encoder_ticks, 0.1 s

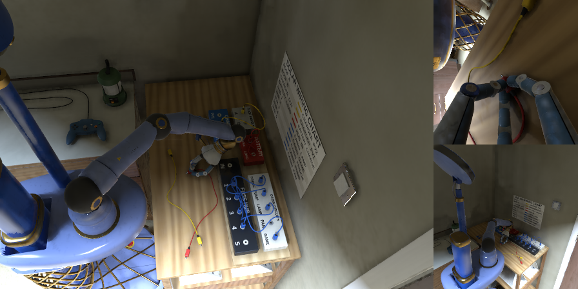R joints -50 87 -59 58 -124 -113 163, 418 211 797, -73 -19 -65, 63 16 -76, 5, tips 0 -6 143, 12 4 146, -12 4 146. Torso joints 528. Base. Camera 350 -536 2098, 12 55 -83, 99 -15 4
1478,3043,1379,2705,633,765,3904,5,0,-6,143,12,4,146,-12,4,146,528,0,0,2048

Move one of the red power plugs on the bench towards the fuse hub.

1477,3042,1379,2706,634,765,3904,0,0,-7,143,1,1,141,-1,1,141,528,0,0,2048
